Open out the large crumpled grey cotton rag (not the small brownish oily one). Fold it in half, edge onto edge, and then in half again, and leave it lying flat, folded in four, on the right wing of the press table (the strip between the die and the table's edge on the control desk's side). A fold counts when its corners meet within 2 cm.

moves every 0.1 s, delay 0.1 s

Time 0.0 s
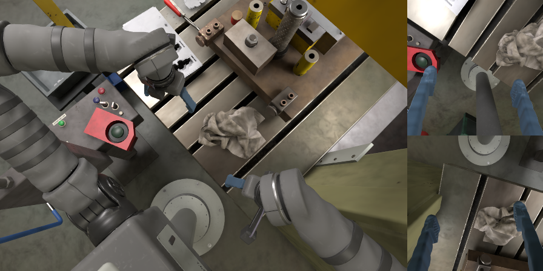C579 R535665243500600500407500537124e593602183 L477668308500600500593500463124e395591296

hold
L500500501
L498500503500499499500
L496501506500497498500
L492503511500495497500
L489505516499493496500e482521504
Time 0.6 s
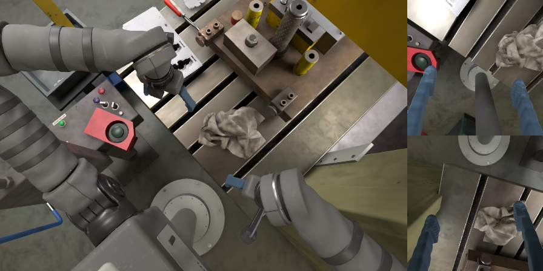C579 R535665243500600500407500537124e593602183 L476668309501600500594499465124e394592296

L487508520499492495500e477529506
L485512523498491494500e474537507
L483517524497489494500e473544508
L484523525496489493500e473552510
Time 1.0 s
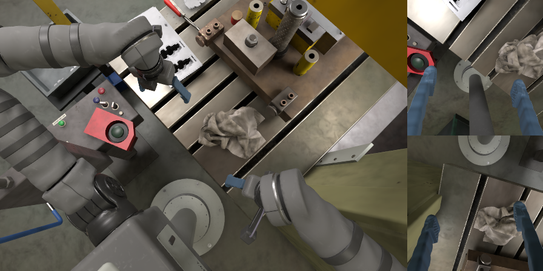C579 R535665243500600500407500537124e593602183 L472671315507600499596493473124e387600298

L487530524495489493500e476560512
L493536522494490493500e482566515
L500542518494491494500e490572518
L509547515493492495500e500575522
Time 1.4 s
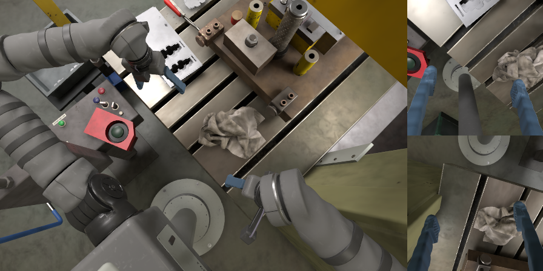C579 R534665243500600500407500537124e593602183 L468680323516599494598484485124e379618301

L520551509493495496500e511578525
L532553503493498497500e523577527
L543552497494501498500e535575529
L554548491495504499500e548568530
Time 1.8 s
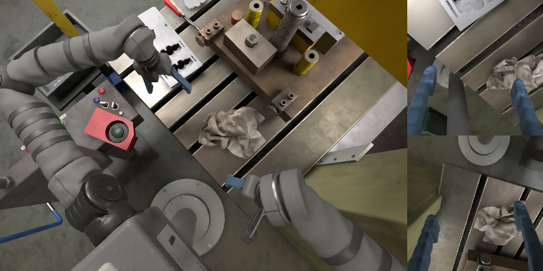C579 R534665243500600500407500537124e593602183 L474695326521597487597478492124e381641308

L562543486497507500500e559560531
L568537482500509502500e568550530
L572530479503511503500e575539528
L573523476506512504500e580527525
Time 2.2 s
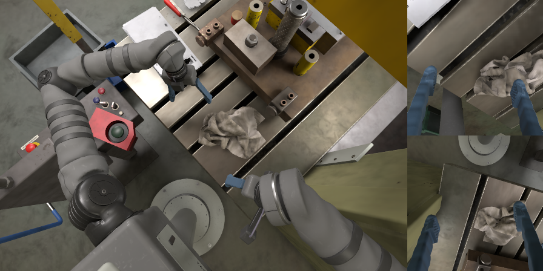C579 R534665243500600500407500537124e593602183 L493709322519596482597478486124e397661317

L572516475509513504500e581516521
L568510475511513504500e580506517
L563505476513512504500e577498512
L557501478514512504500e572492508
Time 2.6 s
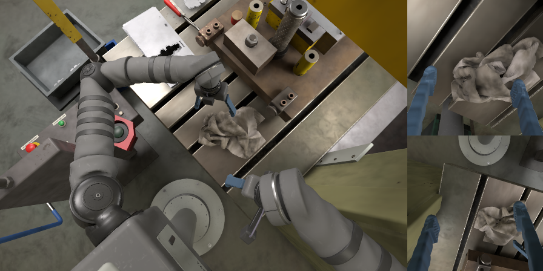C579 R535665243500600500407500537124e593602183 L515714314513598488595484472124e422668324

L551498481514511504500e566488505
L544495483514509503500e558485502
L537494486513508502500
L529494489512506502500
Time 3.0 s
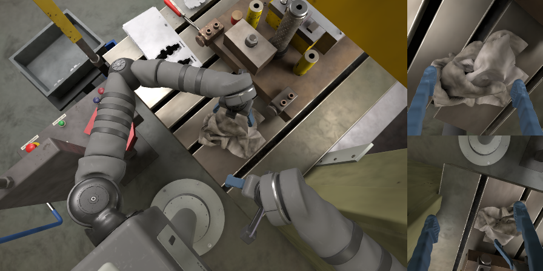C579 R535665243500600500407500537124e593602183 L530714308508600501591494459124e444665327

L523495492510505501500
L516496495507504501500
L510497497
hold
